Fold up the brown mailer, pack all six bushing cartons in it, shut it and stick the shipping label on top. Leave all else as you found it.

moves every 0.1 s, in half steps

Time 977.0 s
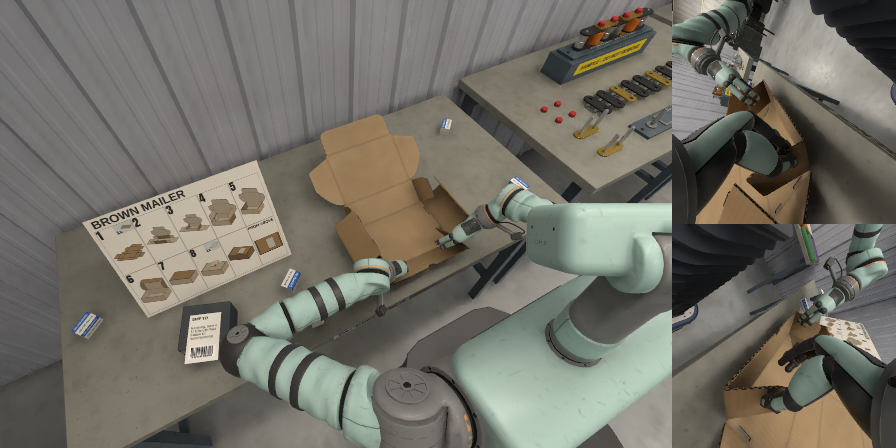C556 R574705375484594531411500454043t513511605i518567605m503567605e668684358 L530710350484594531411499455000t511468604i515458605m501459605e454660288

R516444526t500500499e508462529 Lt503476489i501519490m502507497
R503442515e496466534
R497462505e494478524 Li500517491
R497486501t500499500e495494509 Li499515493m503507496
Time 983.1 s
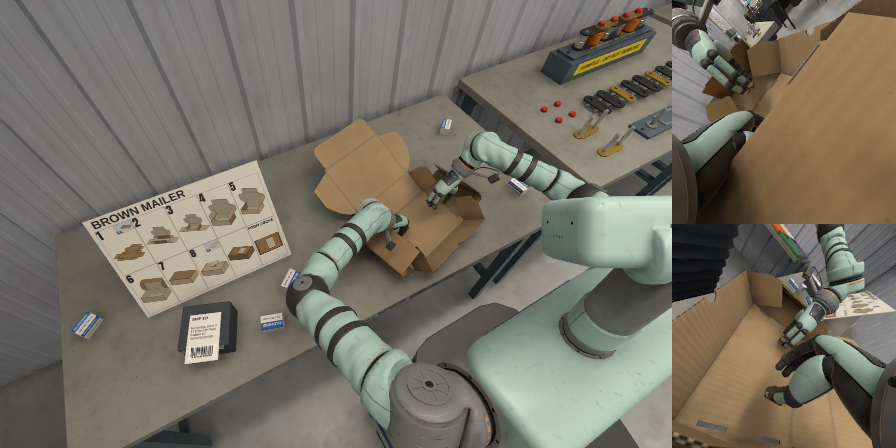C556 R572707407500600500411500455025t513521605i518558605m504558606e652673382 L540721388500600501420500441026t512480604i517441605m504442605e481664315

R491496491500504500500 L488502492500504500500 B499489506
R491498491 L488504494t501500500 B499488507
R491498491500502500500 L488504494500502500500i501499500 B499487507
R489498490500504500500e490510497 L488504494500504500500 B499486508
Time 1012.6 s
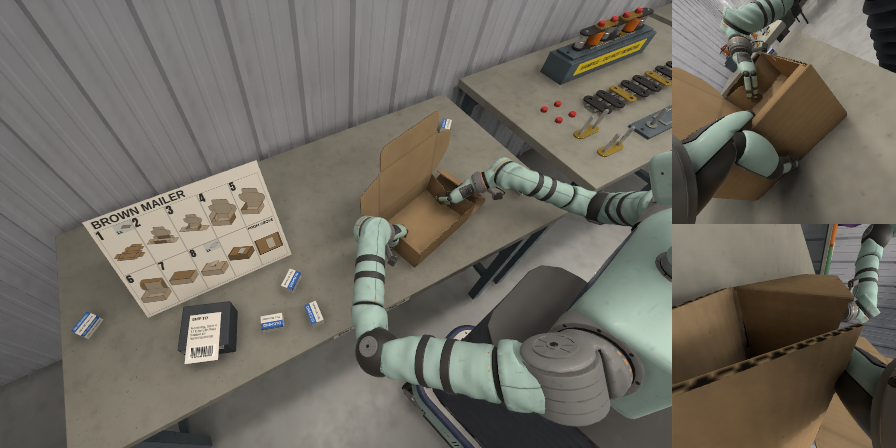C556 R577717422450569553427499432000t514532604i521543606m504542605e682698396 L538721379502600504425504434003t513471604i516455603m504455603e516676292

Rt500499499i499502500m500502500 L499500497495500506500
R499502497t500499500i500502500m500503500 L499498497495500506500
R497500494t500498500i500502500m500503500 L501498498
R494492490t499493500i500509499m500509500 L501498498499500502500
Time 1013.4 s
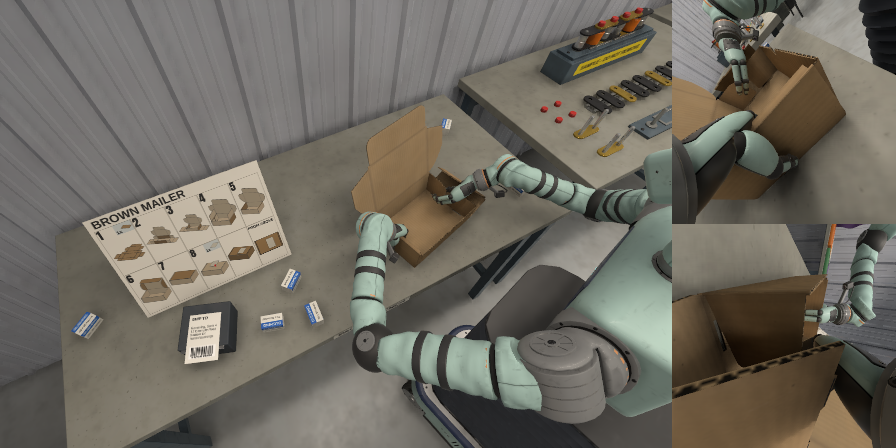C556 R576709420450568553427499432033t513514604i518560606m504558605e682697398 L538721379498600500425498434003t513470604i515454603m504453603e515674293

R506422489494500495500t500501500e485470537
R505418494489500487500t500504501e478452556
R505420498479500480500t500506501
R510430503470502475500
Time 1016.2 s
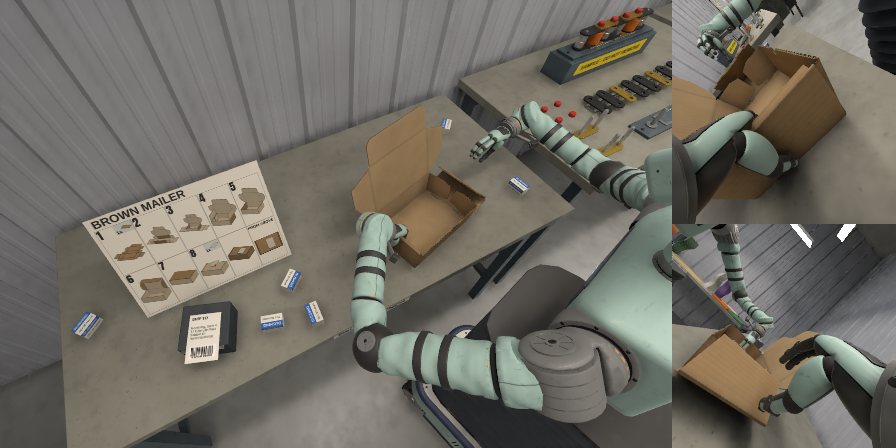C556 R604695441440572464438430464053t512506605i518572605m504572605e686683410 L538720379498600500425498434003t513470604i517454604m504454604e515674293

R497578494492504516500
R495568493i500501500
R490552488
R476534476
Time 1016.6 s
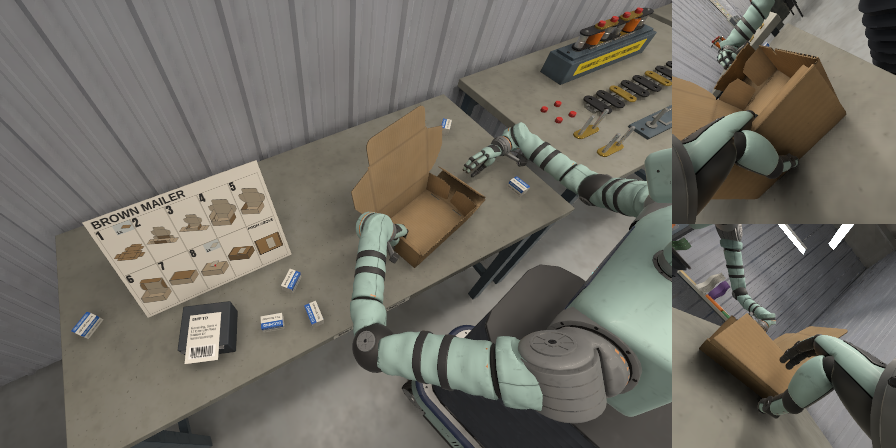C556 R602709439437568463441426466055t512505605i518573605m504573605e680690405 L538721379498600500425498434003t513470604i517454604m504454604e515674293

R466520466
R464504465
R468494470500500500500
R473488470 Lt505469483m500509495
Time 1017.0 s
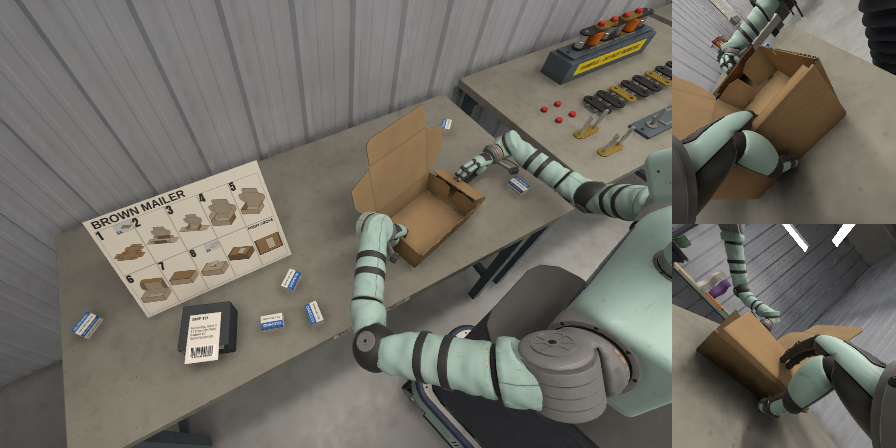C556 R594710433437568463441427466055t512505605i518573605m504573605e678694402 L538721379498600500425498434003t513470604i517454604m504454604e515674293

R473482470
R475480474
R482478479
R490484488
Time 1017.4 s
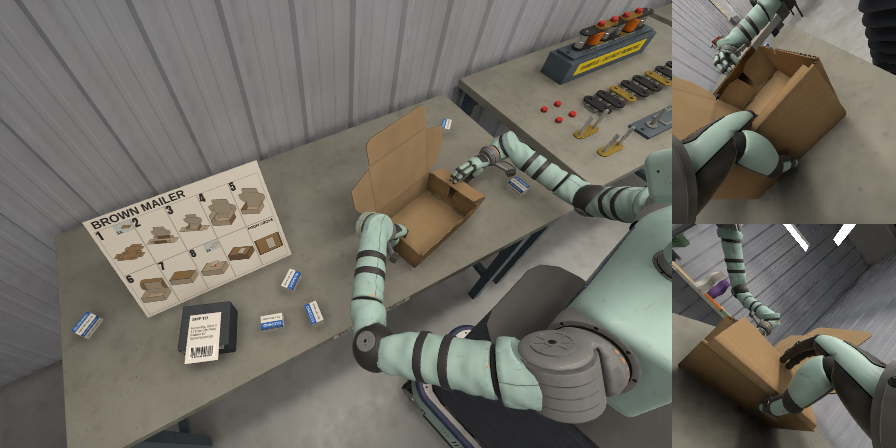C556 R590707428437568463441427466055t512505605i518573605m504573605e677696400 L538721379498600500425498434003t513470604i517454604m504454603e515674293

hold
hold
hold
R493490487503488495500
R484482478507478490500
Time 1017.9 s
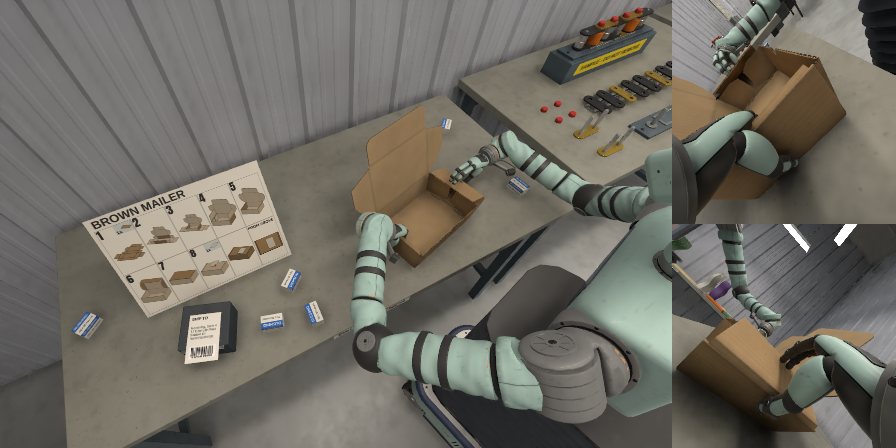C556 R589706427439569461441428463055t512505605i518573605m504573605e676695401 L538721379498600500425498434003t513470604i517454604m504454603e515674293

R481482476510478485500
R479482476513480484500
R477484475512486486500
R475488474512490486500
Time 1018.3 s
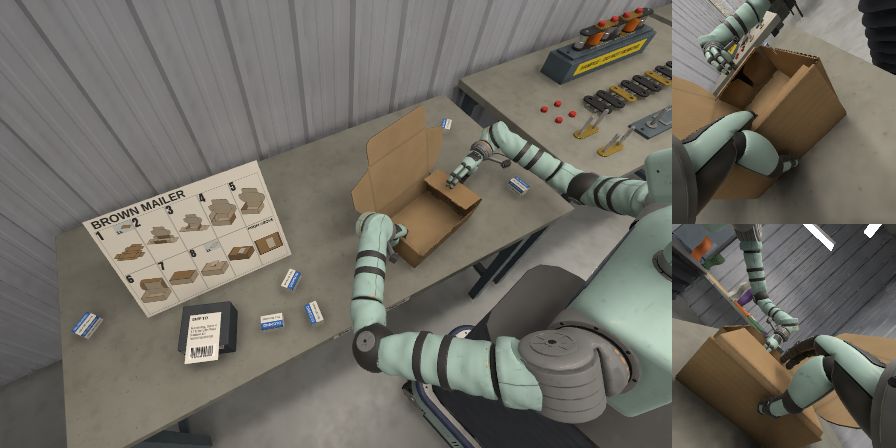C556 R585703422453579460440438449056t512504605i518573605m504573605e672690407 L538721379498600500425498434003t513470604i517454604m504454603e515674293

R474492473515494483500t501502500
R476496476516498481500
R485506485515500485500
R493516492511500488500t501503499
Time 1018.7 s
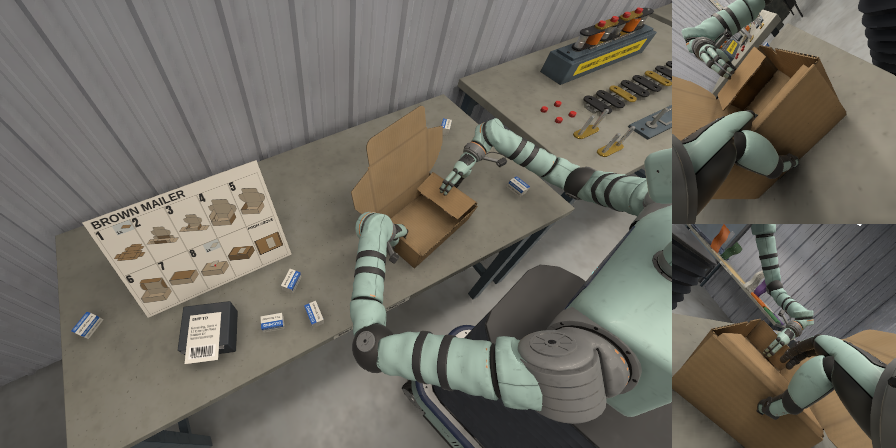C556 R580704418465588468435453441056t513504605i518573605m504573605e669687409 L538721379498600500425498434003t513470604i517454604m504454603e515674293

R495520493510500489500
R496520495510500489500
R497512496506500492500t500503500
hold
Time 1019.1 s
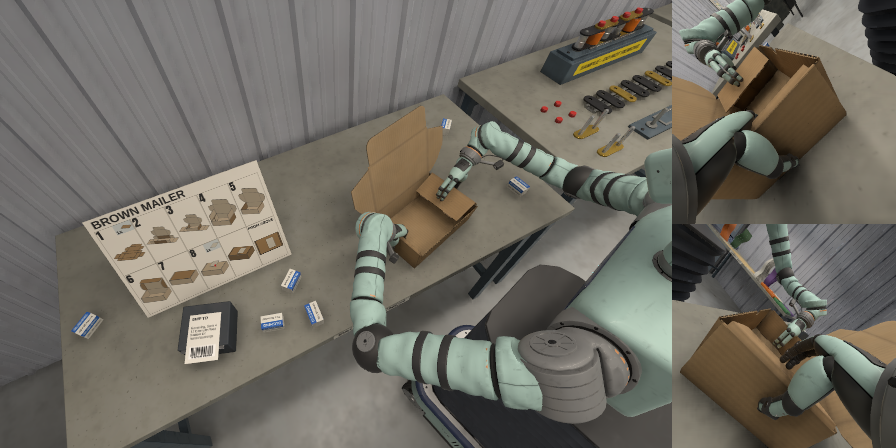C556 R579708417472593474431462438055t513506604i518573605m504573605e668687410 L538721379498600500425498434003t513470604i517454604m504454603e515674293

Rt499502501
Rm499501500
R501500498502500501500t499503501i500497500m500497500
R504508497507502495500t500502500i500491500m500492500
R505518498514502487500t500501500i500488500m500488500
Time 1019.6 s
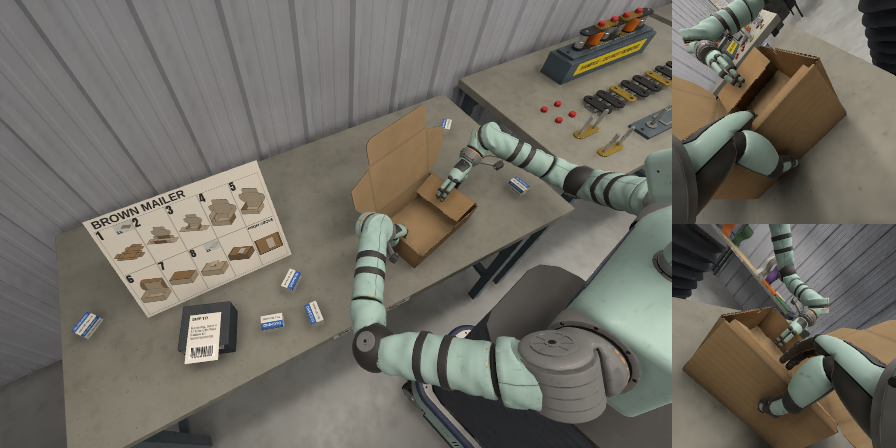C556 R580709417473593476431464438054t513506605i518572605m504572605e668687410 L538721379498600500425498434003t513470604i517454604m504454603e515674293

R506522501517500480500i500488500m500488500
R507520504518500478500i500501500m500491500
R507518504516500481500t500508500i500498499m500500499
R508518502515500485500
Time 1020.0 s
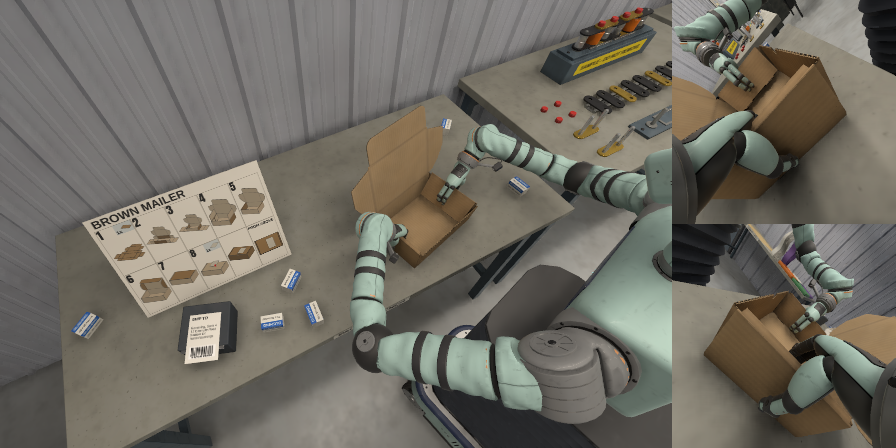C556 R581715419488599489426484434042t513508604i518564605m504560605e667684412 L538721379498600500425498434003t513470604i517454604m504454603e515674293

R507516504513500489500t500510499i500494499m500500499
R506512505510500489500t500509499i500494500m500497500
R505512503506500492500t500508499i500493500m500495500 Li500519490
R504510500505500496500t501508499i499493499m500495500
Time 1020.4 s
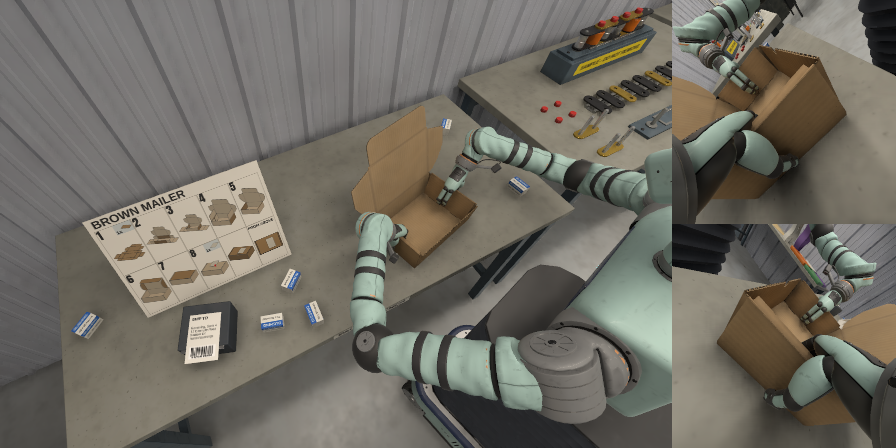C556 R583719420496600497426495433028t513519604i518559605m504560605e667683412 L538721379498600500425498434003t513470604i517454604m504454603e515674293

R503508499t501508499i499492499m500495500
R502506501t501508498i500492498m500495499
Rt500508498i500492498m500495499 Li501518490
Rt500508498i500492498m500495499
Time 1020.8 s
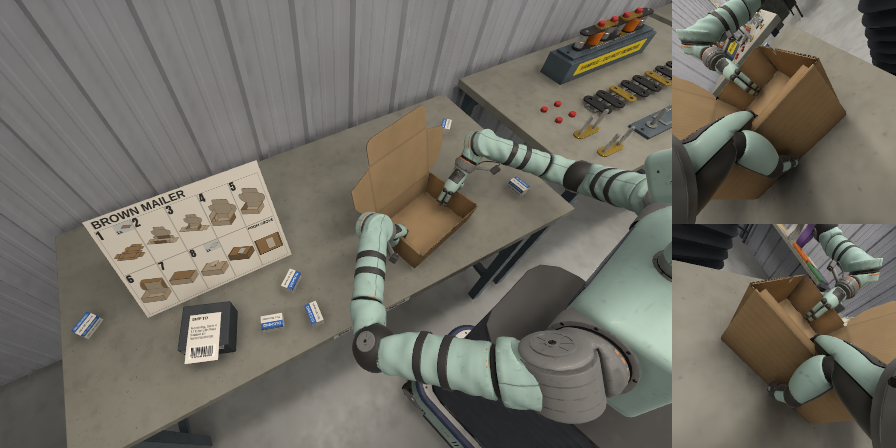C556 R583720420497600498426496433013t514528602i518552604m504554604e667684412 L538721379498600500425498434003t513470604i516454603m504454603e515674293

R501498498t500507498i500493498m500495499
Rt500508498i500493498m500495499
Rt501509497i500493498m500496499
Rt501511497i499493499m500496500
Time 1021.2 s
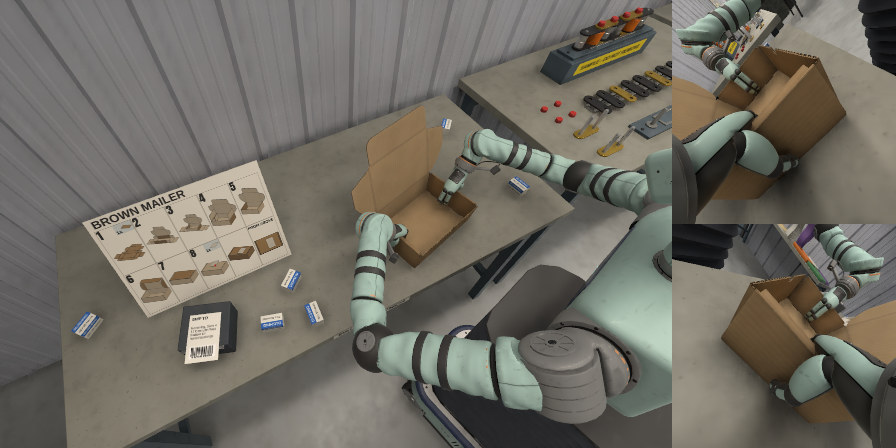C556 R583720420497600498426497433005t514530602i518547603m504548603e667684412 L538721379498600500425498434003t513470604i516454603m504454603e515674293

Rt501512496i499492498
Rt501514495i499490497m500496499
Rt502516494i500488496m500494498
R501500498t502517493i500488495
Rt502519493i499487495m500494498
Rt502521492i498486494m501493498
Rt502522491i498485494m501493497
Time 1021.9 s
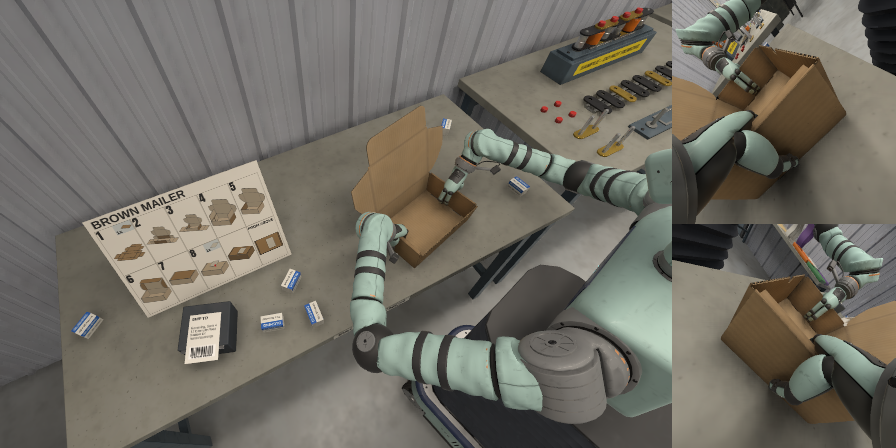C556 R583720420497600498426496433004t513530603i517546604m503547604e667684412 L538721379498600500425498434003t513470604i516454603m504454603e515674293

R501502498t503523490i500484493m501492497
hold
Rt503524488i503483492m500491496
R501508498t504525487i503482491 L500502496505500496500
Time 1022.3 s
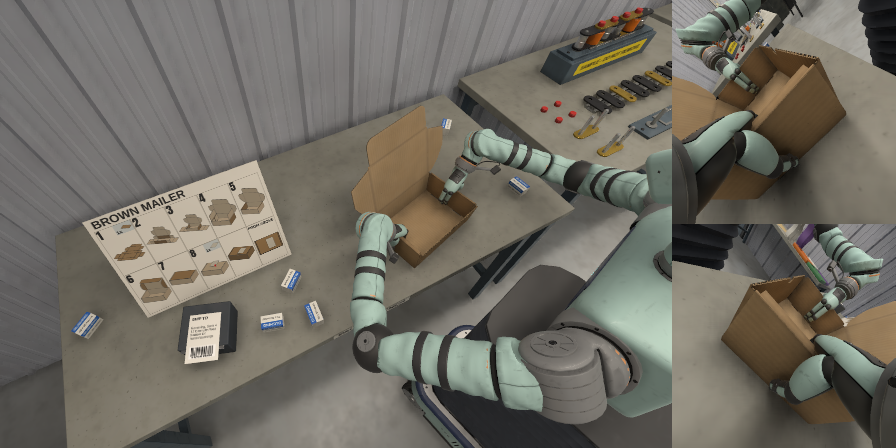C556 R583720420497600498426496433003t513530603i515546605m504547604e667684412 L538721379498600500425499434003t513470604i516455603m504454603e515674293

R501514498499500502500t504526487i502482491 L498508495509500491500
R501520498496500503500t504527486m500491495 L498512495506500492500
R503524499i500481490m501490495 L498518495505500494500
R503528499497500501500 L498522495
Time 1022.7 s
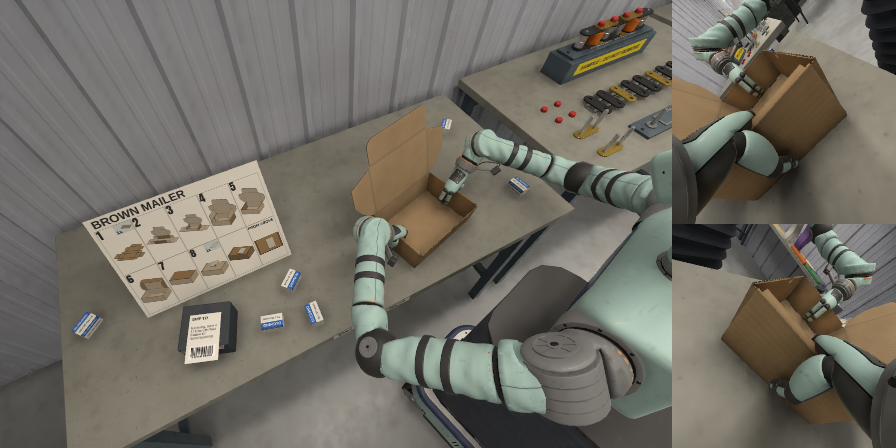C556 R583721420495600496426494433003t513530603i518545604m504546604e667684411 L538721379502600504425504434003t512471604i516455603m504455603e516676291

R501530498t504529485i499480489 L498526495505500496500t505467482i500516492m500507497
R501532498497500501500 L498528495
R501534498 L498528495504500493500
hold
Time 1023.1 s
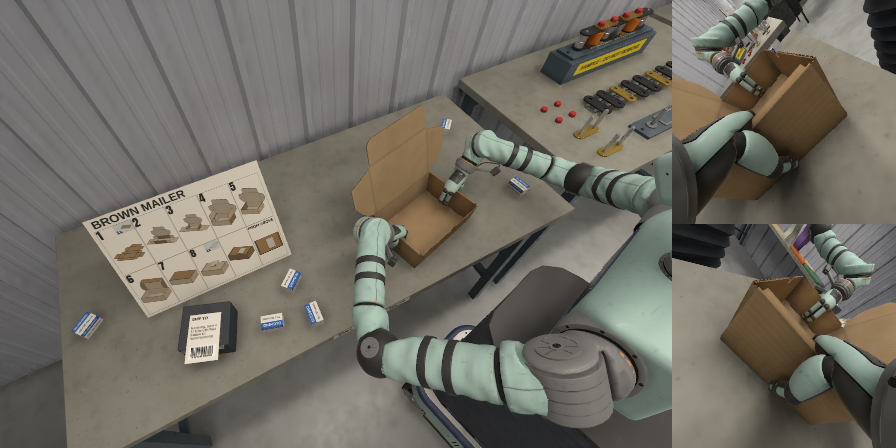C556 R583721420494600496425493434003t513529603i517544604m505545604e666685411 L538721379502600504426504433003t512471604i518456603m504455603e516676292

R500534500496498500500 L498530495505502494500
hold
hold
R502532501497500501500t503528486i499483491m499493496 Lt504469484i498513493m500505497
R503532499496500503500t502521491i499488495m499495498 Lt503476489i499509495m500503498
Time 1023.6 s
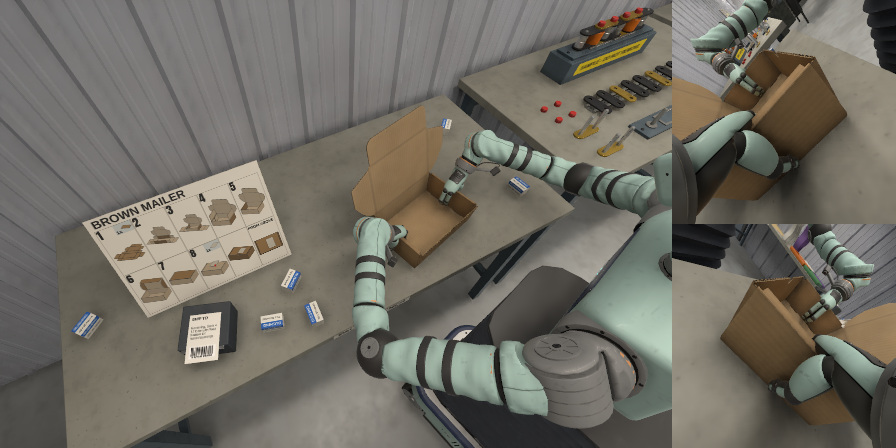C556 R583721420494600496426493433003t513529603i517544604m505545604e666685411 L538721379502600504426505433003t512471604i519456603m503455603e516676292

Rt501517494i500491496m499496499 L500530496t503480492i498506497m500502499
R502532501t501514495i500493497m499498499 Lt502483494i495503499m501500500
R502532501t501512496i502494498m500498499 L498532495t502485495i498502499
Rt501510497i500495498m500499499 L497532496505502494500t502487496i499502499m500499500
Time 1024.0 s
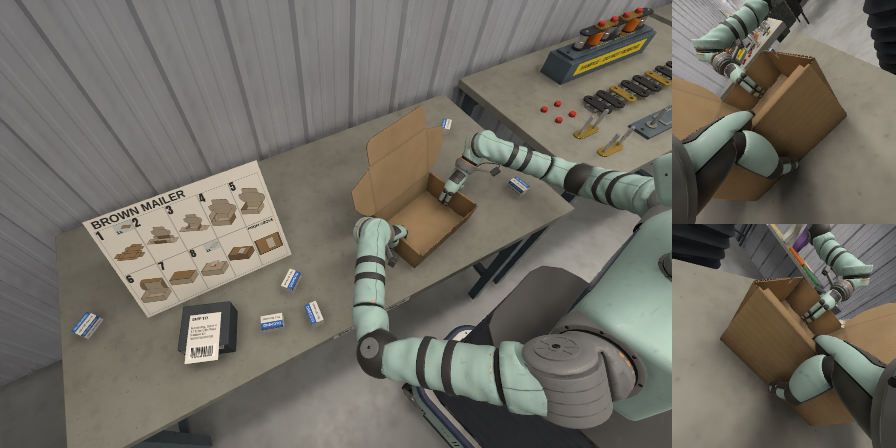C556 R583721420494600495426492434005t513527603i517544604m503545604e666685411 L538721379503600504426505433005t512472604i517455603m504454603e516676292

R502532501t501509498i500496499m500499500 Lt502488496i500502499
Ri500497499 Lt502489497i500501500m500499501
Rt501508498 Lt502489497
R502530501m500499500 Lt502490497
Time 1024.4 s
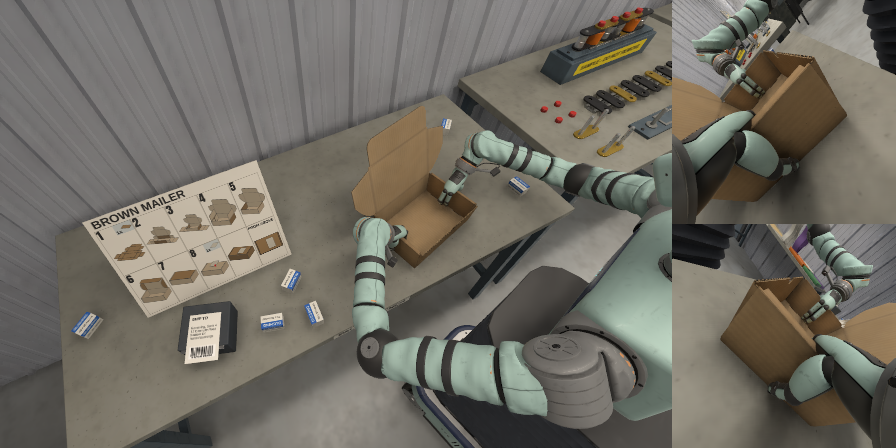C556 R583721420494600495426492434006t513527604i517544604m503545604e666685411 L538721379503600505425505434007t512473604i518454604m504453604e516676292

Rt501508498i500498499m501500500 Li500501500
hold
Lt502490498
Rt501507498m499500500
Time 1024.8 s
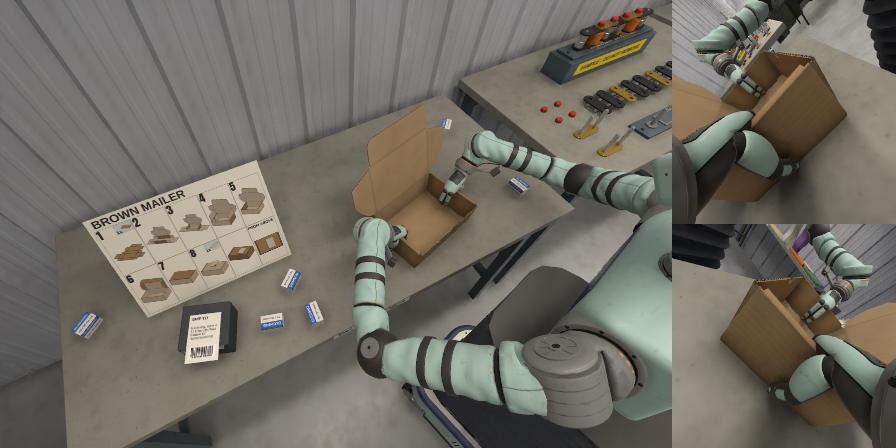C556 R583721420494600495426492434006t513526604i518544604m504545604e666685411 L538721379503600505425506434007t512473604i518454604m504453604e516676292

Rm499500500 Li500500499
R504524502 L497524494
R504514502501500498500 L497514494502500496500
R503506504 L496506495501500498500i500501500
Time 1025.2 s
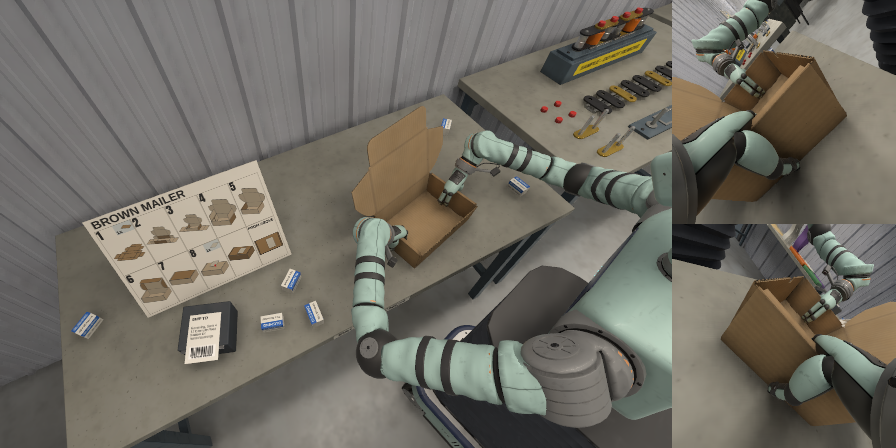C556 R583721420495600496425494434006t513527604i518545604m503546604e666685411 L538721379503600504425505433007t512473605i518453603m504453604e516676291

R502498501501498498500 L496500495503500499500
R502494501 L497494496503500499500
R500490500501500498500i500496499m500498499 L497492496500500500500t501492498
L500492496i499504499m500502499
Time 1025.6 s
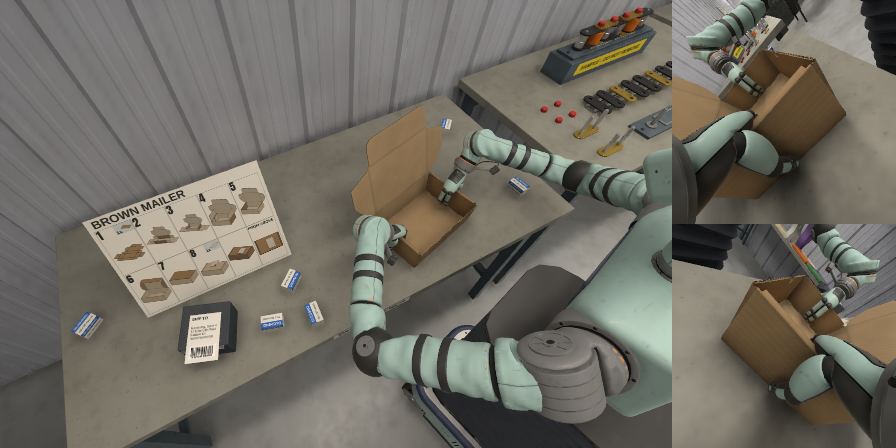C556 R583720420497600497426496433006t513528604i518546605m503547605e666684412 L537720379501600502425502433006t513471604i518452604m504452605e515675291

R505494496 Lt500493498m500503499
Ri499495498m500497499
R503498499500500500500
Rt500505499 Lt500494498
